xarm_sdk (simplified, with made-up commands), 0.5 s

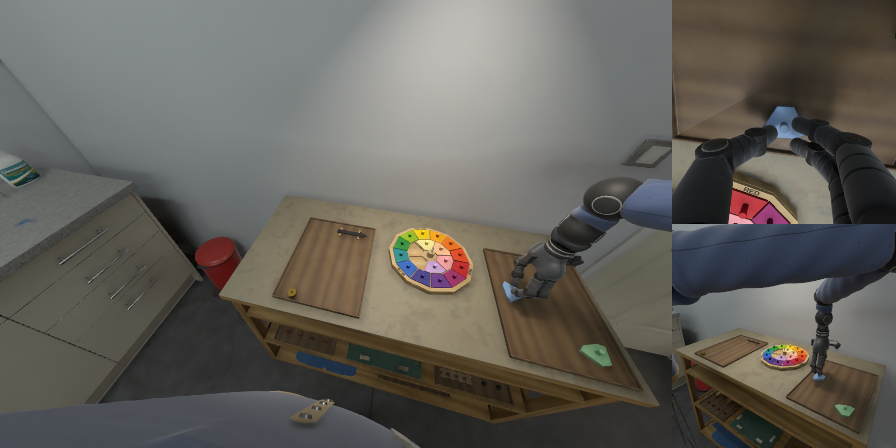R 694 -399 55, 0 0 -100, -98 -18 0, 17, tips 0 -20 177, 15 19 178, -15 19 178. Base. Camera 133 20 710, 67 25 -70, 35 -94 -1
arm.set_servo_cartesian([694.0, -398.6, 55.1, -179.8, 0.1, -79.4])
arm.set_gripper_position(93)
arm.move_thumb(0.0, -20.0, 176.9)
arm.move_index(15.2, 18.9, 177.6)
arm.move_middle(-15.2, 19.3, 177.6)
base.move(0.0, 0.0, 0.0)

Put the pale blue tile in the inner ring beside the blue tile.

arm.set_servo_cartesian([695.1, -398.2, 44.3, -180.3, 0.0, -79.8])
arm.set_gripper_position(94)
arm.move_thumb(0.0, -19.9, 176.9)
arm.move_index(15.2, 18.8, 177.7)
arm.move_middle(-15.2, 19.6, 177.7)
